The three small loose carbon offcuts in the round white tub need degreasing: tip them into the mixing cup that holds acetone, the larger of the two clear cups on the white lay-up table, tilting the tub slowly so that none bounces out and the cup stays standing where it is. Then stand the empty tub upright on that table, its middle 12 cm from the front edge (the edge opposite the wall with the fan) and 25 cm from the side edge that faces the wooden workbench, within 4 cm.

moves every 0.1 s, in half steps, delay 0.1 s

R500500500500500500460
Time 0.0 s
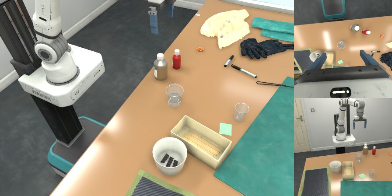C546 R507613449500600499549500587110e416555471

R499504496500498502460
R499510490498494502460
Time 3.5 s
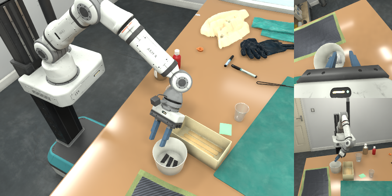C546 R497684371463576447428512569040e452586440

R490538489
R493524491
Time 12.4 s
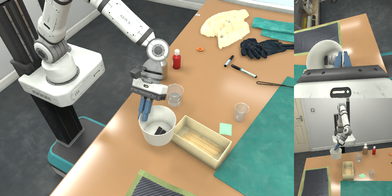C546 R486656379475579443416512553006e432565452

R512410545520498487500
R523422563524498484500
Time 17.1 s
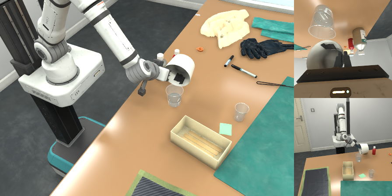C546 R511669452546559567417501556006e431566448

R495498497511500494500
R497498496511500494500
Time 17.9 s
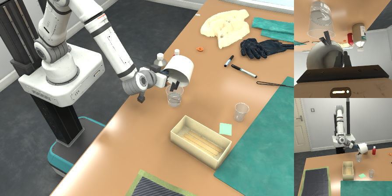C546 R510669450550544575417499556006e433571441

R497498494511500494500
R497500494511500494500
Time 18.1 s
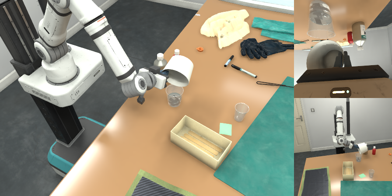C546 R509668449551540576417499556006e434572440

R495500497511500494500
R497500496511500494500
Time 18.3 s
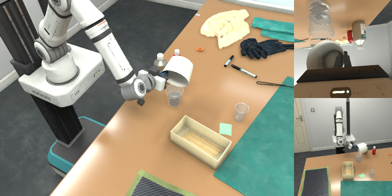C546 R509668449551536578417498556006e435573438

R497498496509500495500
R497498494507500495500
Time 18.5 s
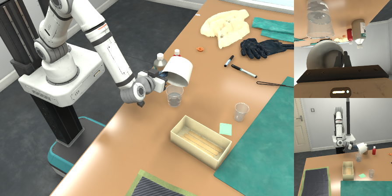C546 R509668448552531579417497556006e435575436

R497498496508500497500
hold
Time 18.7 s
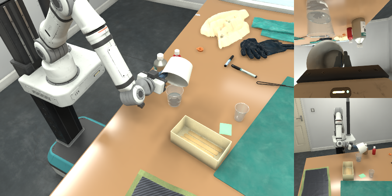C546 R508668448553528580417497556006e436576435

hold
R500500500
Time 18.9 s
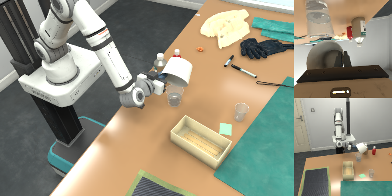C546 R508668448553526581417496556006e436576434

hold
R500500498
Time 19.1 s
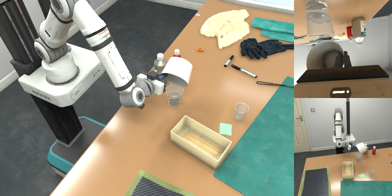C546 R508668448553526581417497556006e436576434

R495494497496500501500
R488490490492500503500
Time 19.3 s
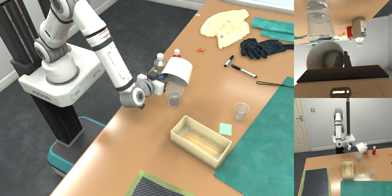C546 R508668447553526581417497556006e436576434

R479490479485502508500
R469492466477502511500
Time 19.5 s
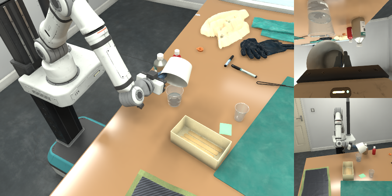C546 R507667446553529580417497556006e435575435

R462492457472502514500
R457494452468504519500
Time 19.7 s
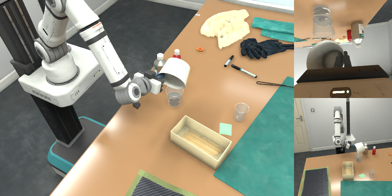C546 R504667443552537577418498557006e431571436

R454496450466504519500
R454498450466502519500
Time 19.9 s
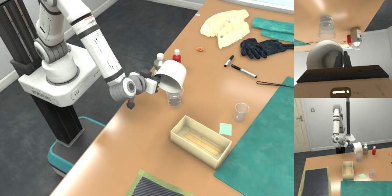C546 R500666438550549571419499558006e425567439

R456500450468504519500
R458502449468504519500
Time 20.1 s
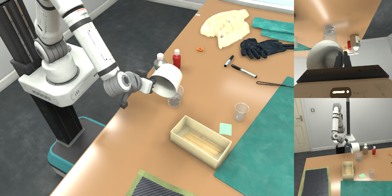C546 R495666433547561564419501559006e421564441

R456502450466504519500
R454504450466504519500
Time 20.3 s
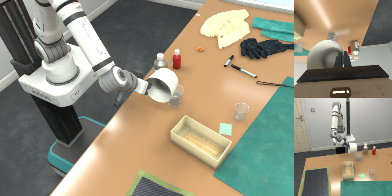C546 R490666427544571556420502560006e417561444

R455506452469504521500
R455506454469502521500
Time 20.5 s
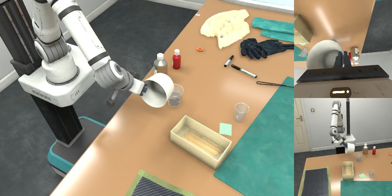C546 R485666422539580546421504561006e414559447

R457506454467502521500
R457504454467504521500
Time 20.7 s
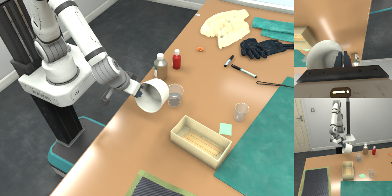C546 R480667417533587536421505561006e411558449

R457504454469504521500
R457506454469504521500
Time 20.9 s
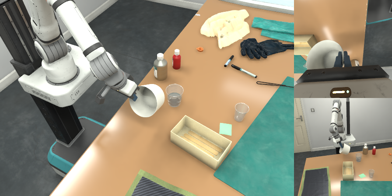C546 R476668412527593524421507562006e409556451

R457506456469504521500
R458506458469504523500
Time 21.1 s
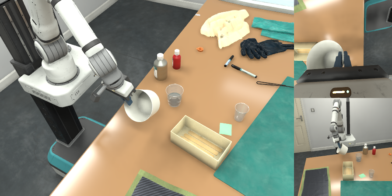C546 R471668406520597513422508562006e408555453

R459510455469504523500
R461512453469504523500
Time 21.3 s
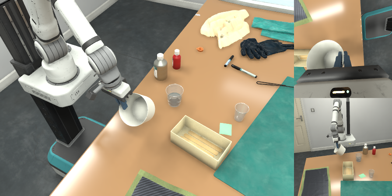C546 R466669402513599502422509562006e407555454

R461512455469504523500
R462512459469504523500
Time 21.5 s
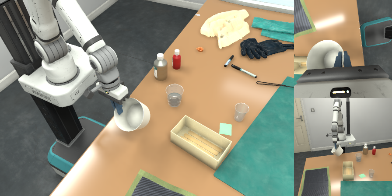C546 R462670397505599491422509562006e408555455

R462516459469504523500
R462518457469504523500
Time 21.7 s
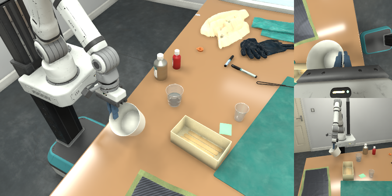C546 R458671392496598479422510562006e409555455

R459522455469504523500
R459526455469504523500
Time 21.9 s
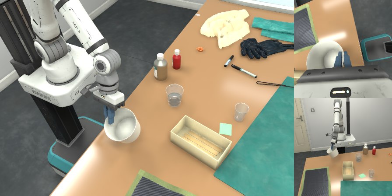C546 R454673387488594469423511562006e410556453

R459534453469504523500
R459542455471504522500
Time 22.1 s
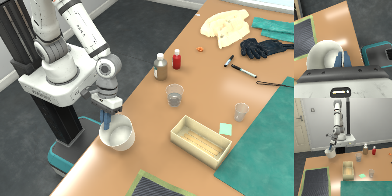C546 R450676382480589459423512562006e413557451

R465546465476502518500
R474544475484502512500
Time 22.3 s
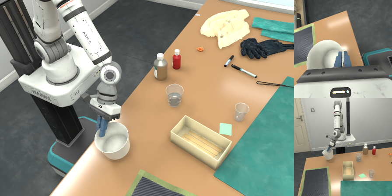C546 R445680377473582450422512562006e418560447

R484540486491502507500
R491534495
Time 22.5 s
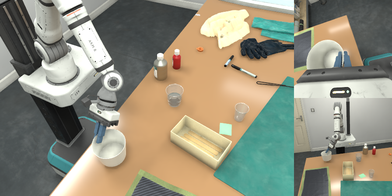C546 R442685375469578445422512562006e421563444

R496526501
R498516500
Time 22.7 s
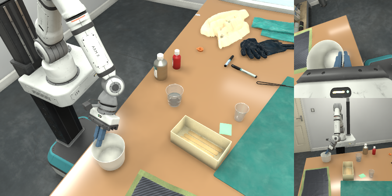C546 R441689374468576444422512562006e424565441

hold
R500502500
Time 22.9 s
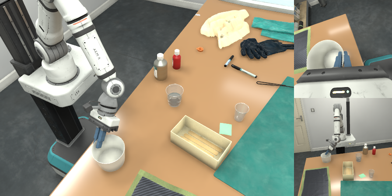C546 R441691374468576444422513562006e425566440

hold
hold
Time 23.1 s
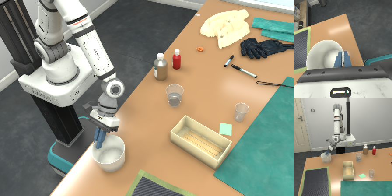C546 R441691374468577444422513562006e425566440

R500500500500500500500
hold
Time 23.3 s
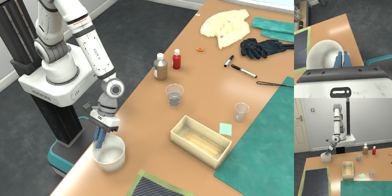C546 R441691374468576444422513562006e425566440

hold
hold
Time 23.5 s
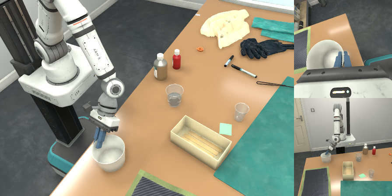C546 R441691374468576444422513562006e425566440

R500500500500500500523
hold
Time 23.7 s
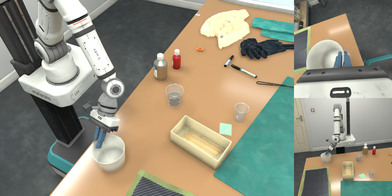C546 R441691374468576444422513562006e425566440

hold
hold
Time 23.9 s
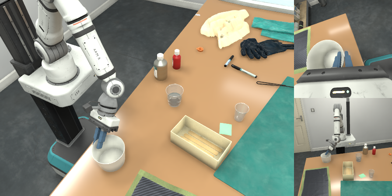C546 R441691374468577444422513562015e425566440

hold
hold
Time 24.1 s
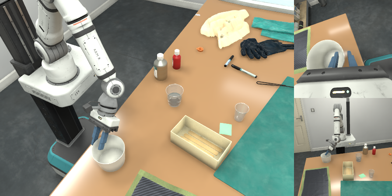C546 R441691374468577444422513562029e425566440

R500496500500500500515
R502486502
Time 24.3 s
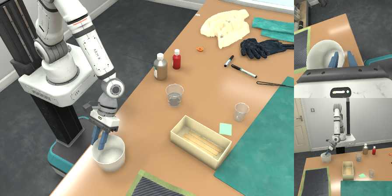C546 R441691374468576444422513562029e425566440

R505470505
R508446513500500502500
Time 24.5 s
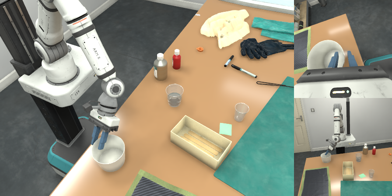C546 R442690374468576444422513562029e424566441

R508426517
R509412519
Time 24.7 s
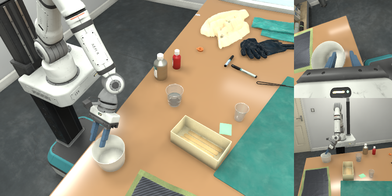C546 R442684375468576444422512562044e422563444

R506408515
R505410509
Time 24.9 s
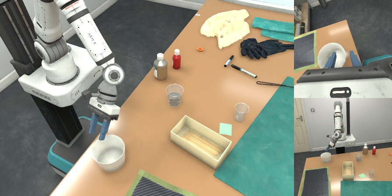C546 R443675377467576444422512562044e417559450

R505424505
R503446504
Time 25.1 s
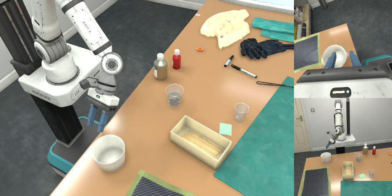C546 R444665378467576444422512562044e412556455

R500470502500500500500
R500486500
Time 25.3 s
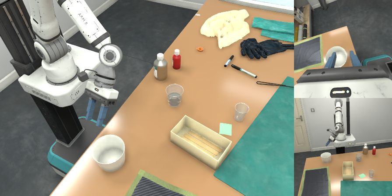C546 R444659379468576444422512562044e409555458

hold
hold
